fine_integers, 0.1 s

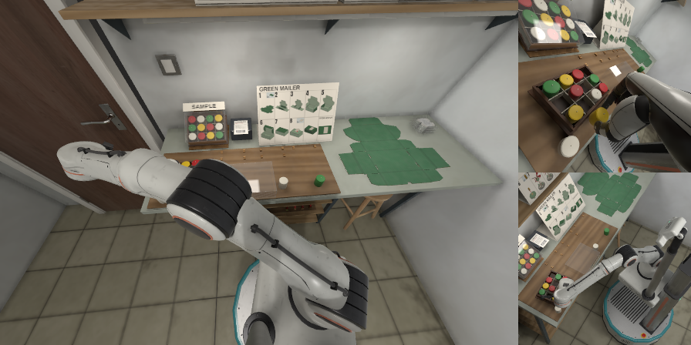R 315 564 103, 0 0 -100, 62 -78 0, 18, tips 22 39 176, 22 95 178, 9 63 90, -14 59 80, -31 59 72. Camera 12 173 697, 58 10 -81, 18 -98 0
31476,56409,10278,-29663,-10303,-32,1829,2158,3943,17609,2180,9544,17785,908,6259,8959,-1408,5932,8005,-3089,5919,7247

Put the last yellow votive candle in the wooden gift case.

34272,55901,12683,-29031,-11996,-19,345,2254,5020,17343,2308,8474,17556,907,6342,8903,-1415,6034,7965,-3027,5908,7234
